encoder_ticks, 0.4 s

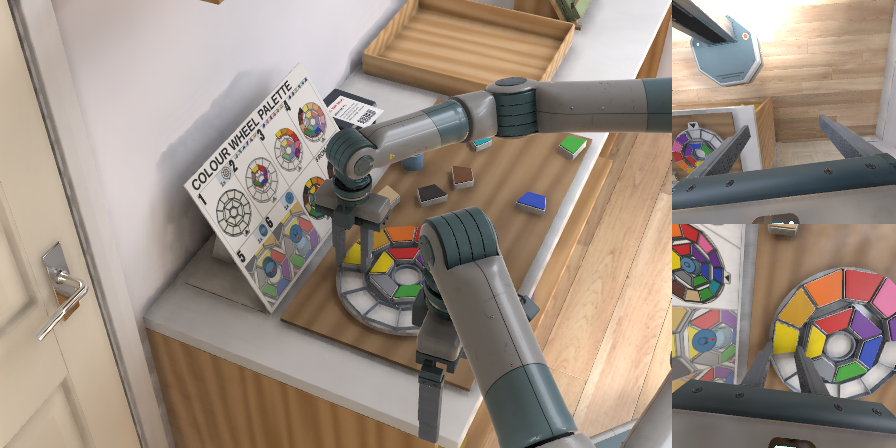R joints 74 5 -72 64 -112 96 149, 706 12 47, 0 0 -100, -100 7 0, 40. L joints 117 78 -85 122 -68 113 -132, 404 447 334, 0 0 -100, 0 100 0, 128. Torso joints 658. Base. Camera 236 1160 1302, 29 -67 -68, -93 -38 -3
2884,2108,1224,2780,772,3144,3747,40,3383,2938,1077,3433,1279,3335,551,128,658,0,0,2048

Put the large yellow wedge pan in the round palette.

2883,2109,1223,2781,771,3143,3747,55,3383,2938,1077,3433,1279,3335,551,128,658,0,0,2048
